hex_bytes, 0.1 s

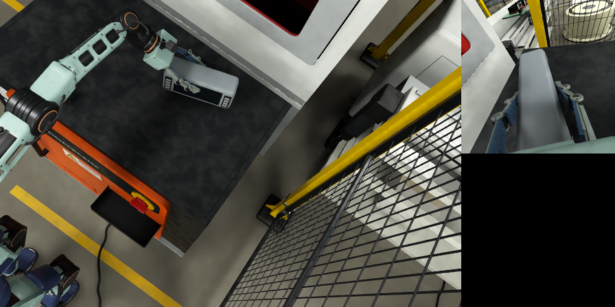R 119 1143 686, 79 60 -15, -21 3 -98, 76. Camera 2194, 18 92 35, 98 -20 0

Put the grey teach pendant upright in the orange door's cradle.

800800800800800800967
